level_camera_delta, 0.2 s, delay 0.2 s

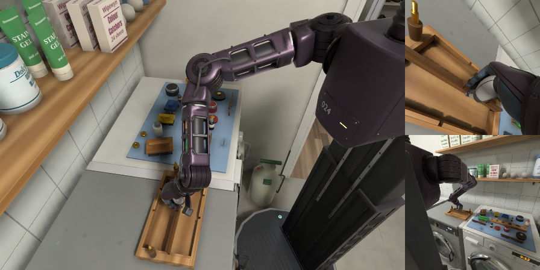R -82 699 373, 18 98 2, -94 17 30, 1, tips 12 31 104, 21 43 106, 5 46 105, -8 36 47, -18 35 43. Base. Camera 1603, 0 72 69, 100 1 0

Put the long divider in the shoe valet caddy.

R500502499501501506499t503524489i495486493m500492496r500500500l500500500 B500500500
